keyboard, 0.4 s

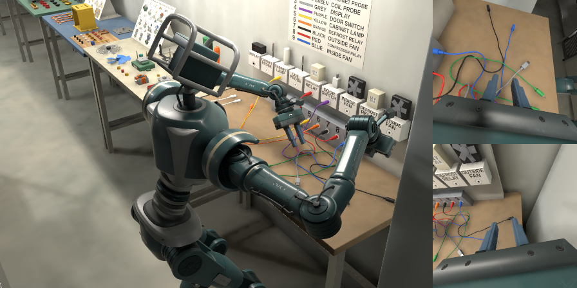R 472 773 1175, 51 71 49, 70 0 -72, 30. L 274 920 1478, 33 74 -58, -87 0 -49, 29. Base. Camera 1021, -2 53 85, 100 4 0

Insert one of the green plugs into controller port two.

L> a50 f6 s1 i2 e40 x1
